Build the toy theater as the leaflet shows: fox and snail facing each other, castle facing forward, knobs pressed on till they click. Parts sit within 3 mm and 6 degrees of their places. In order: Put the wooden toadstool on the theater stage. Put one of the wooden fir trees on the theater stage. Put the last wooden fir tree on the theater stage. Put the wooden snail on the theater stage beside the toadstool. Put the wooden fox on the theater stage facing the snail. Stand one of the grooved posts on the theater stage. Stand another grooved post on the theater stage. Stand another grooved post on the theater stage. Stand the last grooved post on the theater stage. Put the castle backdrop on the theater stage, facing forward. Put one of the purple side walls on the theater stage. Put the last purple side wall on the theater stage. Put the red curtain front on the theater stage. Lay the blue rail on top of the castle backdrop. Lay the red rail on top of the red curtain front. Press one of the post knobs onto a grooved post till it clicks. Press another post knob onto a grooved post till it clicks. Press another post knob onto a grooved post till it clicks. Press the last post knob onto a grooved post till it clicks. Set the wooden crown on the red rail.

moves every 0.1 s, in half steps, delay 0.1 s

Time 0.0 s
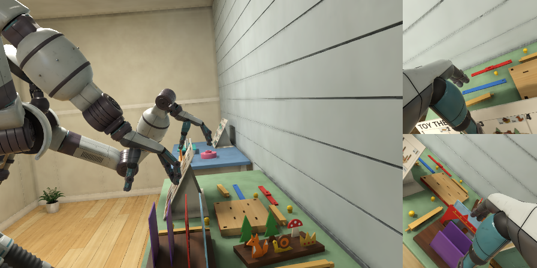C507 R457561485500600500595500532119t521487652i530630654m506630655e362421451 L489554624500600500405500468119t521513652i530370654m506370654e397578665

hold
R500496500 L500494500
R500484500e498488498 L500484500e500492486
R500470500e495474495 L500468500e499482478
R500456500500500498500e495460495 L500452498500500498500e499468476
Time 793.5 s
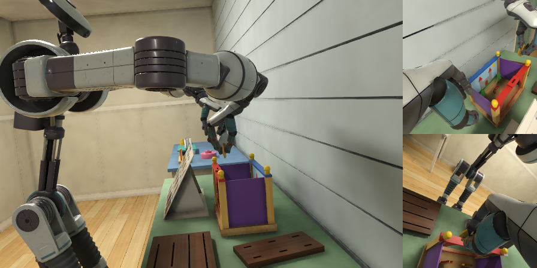C507 R515547532502599511402500521002t521546653i529567655m505568654e478481434 L511539610488596473409500541038t521471653i530413654m506413655e414463714

R484508568500476500500e531504563
R485510562500478500500
R489510556500482500500
R489514552500484500500
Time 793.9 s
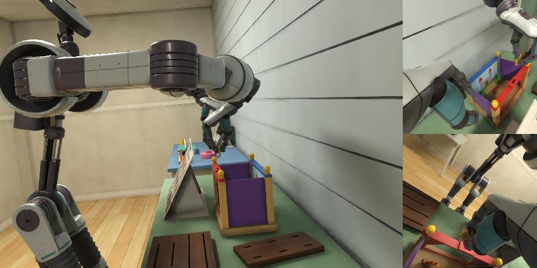C507 R512549546501599511400500505002t521546653i529567655m505568654e485481447 L511539610488596473409500541038t521471653i530413654m506413655e414462714

R493516544500486500500e519506546
R495518536500490500500
R497524524500494500500
R496524516
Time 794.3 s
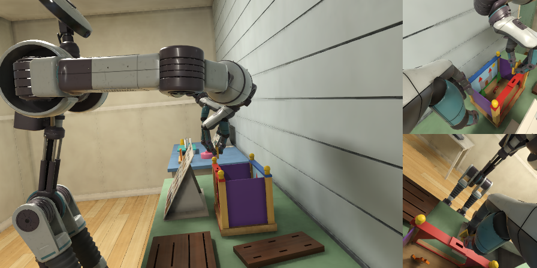C507 R510553554499599511400500496002t521546653i529567655m505568654e489483456 L511539610488596473409500541038t521471653i530413654m506413655e414463714

R496522510
R498518506
R500512504
hold
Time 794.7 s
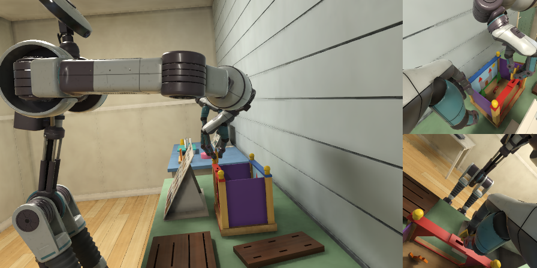C507 R510557556499599511400500496002t521546653i529567655m505568654e489486459 L511539610488596473409500541038t521471653i530413654m506413655e414463714

hold
hold
R498502498
R498506496500500502500
R500510496
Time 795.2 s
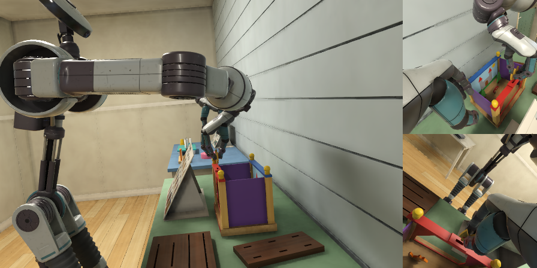C507 R510557556499599511400500496002t521546653i529567655m505568654e489486459 L511539610488596473409500541038t521471653i530413654m506413655e414463714

R500512498498500504500
R500512500e502500506
R500510500498502502500
R500508500500502502500
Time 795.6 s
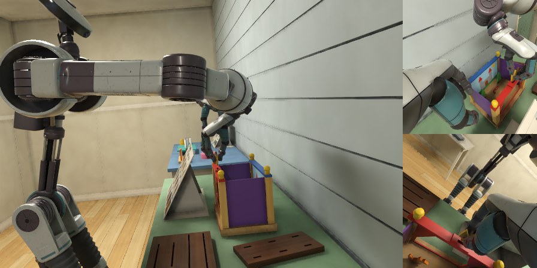C507 R510559556497599510400498496002t521546653i529567655m505568654e489488460 L511539610488596473409500541038t521471653i530413654m506413655e414463714

R498506500
R498506498
R500504500
hold
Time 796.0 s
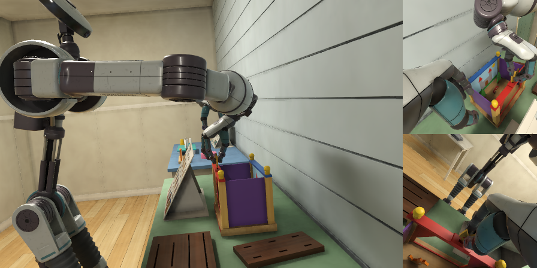C507 R509561556496599510400497497002t521546653i529567655m505568654e489488460 L511539610488596473409500541038t521471653i530413654m506413655e414463714

hold
hold
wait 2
R500502500
R500504500
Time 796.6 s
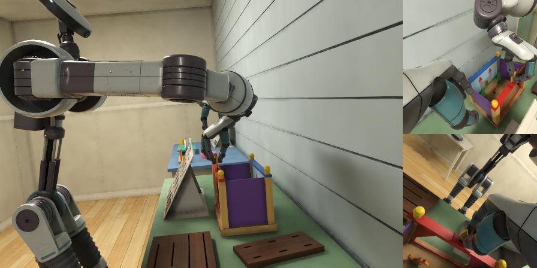C507 R510561556496599510400497497002t521546653i529567655m505568654e489488460 L511539610488596473409500541038t521471653i530413654m506413655e414463714

hold
R500502500
R500502500
R498504500
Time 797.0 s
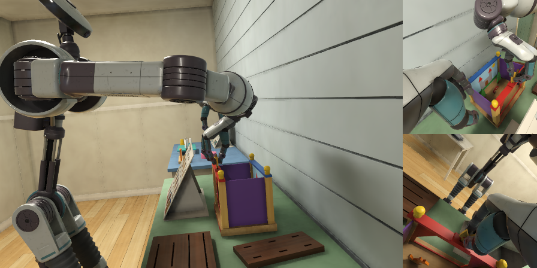C507 R510562556496599510400497497002t521546653i529567655m505568654e489489460 L511539610488596473409500541038t521471653i530413654m506413655e414463714

R498504502
R500504500
R502504500
hold
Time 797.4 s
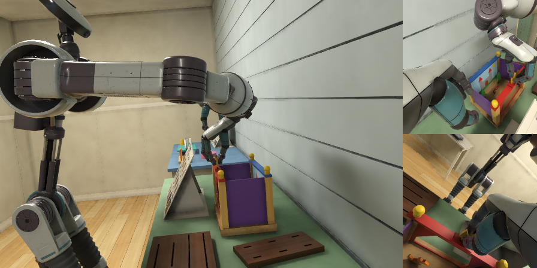C507 R509562556496599510400497497002t521546653i529567655m505568654e489489460 L511539610488596473409500541038t521471653i530413654m506413655e414463714

R500500500
hold
hold
hold
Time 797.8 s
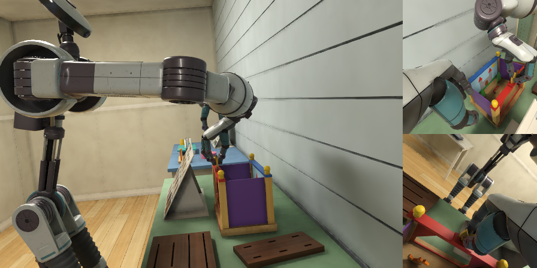C507 R509562556496599510400497497002t521546653i529567655m505568654e489489460 L511539610488596473409500541038t521471653i530413654m506413655e414463714

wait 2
R502500500
R502498500
R502498500
R502498500
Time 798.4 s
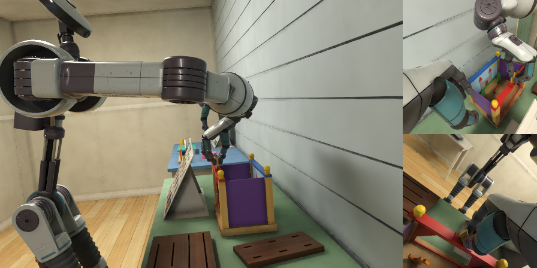C507 R510562556496599510400497497002t521546653i529567655m505568654e489489460 L511539610488596473409500541038t521471653i530413654m506413655e414463714

R502500500
hold
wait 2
R498500500
hold
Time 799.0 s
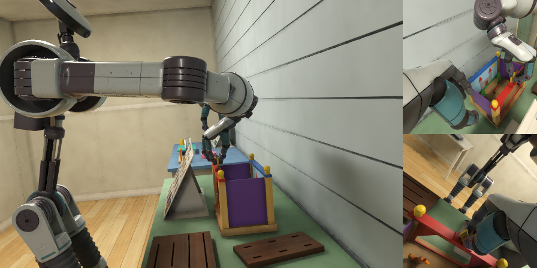C507 R510562556496599510400497497002t521546653i529567655m505568654e489489460 L511539610488596473409500541038t521471653i530413654m506413655e414463714

R498502500
R500504500
R500504500
R500500500
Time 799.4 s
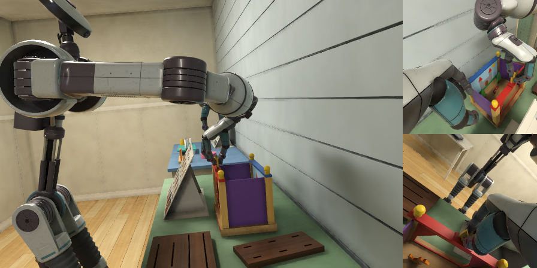C507 R510562556496599510400497497002t521546653i529567655m505568654e489490460 L511539610488596473409500541038t521471653i530413654m506413655e414463714

hold
hold
hold
hold
hold
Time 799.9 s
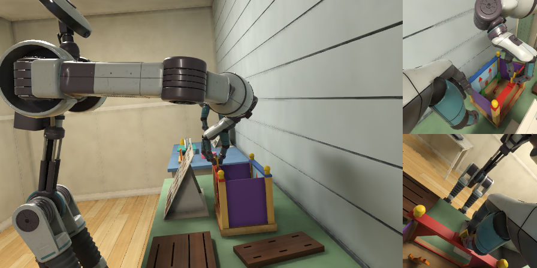C507 R510562556496599510400497497002t521546653i529567655m505568654e489490460 L511539610488596473409500541038t521471653i530413654m506413655e414463714

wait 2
R502498500
hold
R504498500
hold
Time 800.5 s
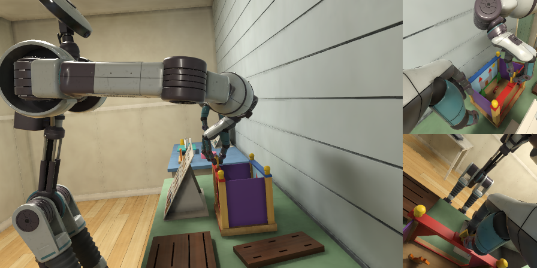C507 R510562556496599510400497497002t521546653i529567655m505568654e489489460 L511539610488596473409500541038t521471653i530413654m506413655e414463714

R500500500
hold
Rt500511496
R500502498
hold
R502504500
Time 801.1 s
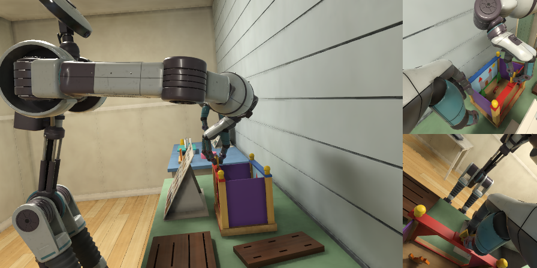C507 R510562556496599510400497497002t521546653i529567655m505568654e489490460 L511539610488596473409500541038t521471653i530413654m506413655e414463714

R502504502
R500506502
R500500500
hold
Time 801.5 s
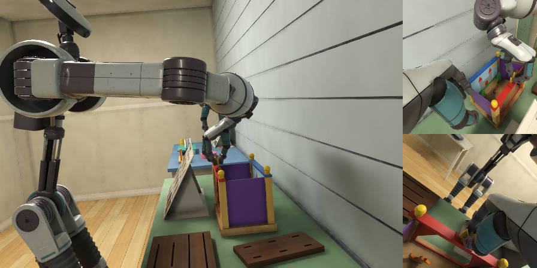C507 R510563556496599510400497496001t521546653i529567655m505568654e489490460 L511539610488596473409500541038t521471653i530413654m506413655e414463714

hold
hold
hold
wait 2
R500498500
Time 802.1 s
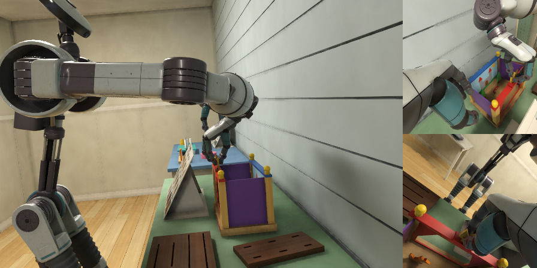C507 R510562556496599510400497497001t521546653i529567655m505568654e489490460 L511539610488596473409500541038t521471653i530413654m506413655e414463714

R500496500
R500494500
R500492500500500504500
R502492500
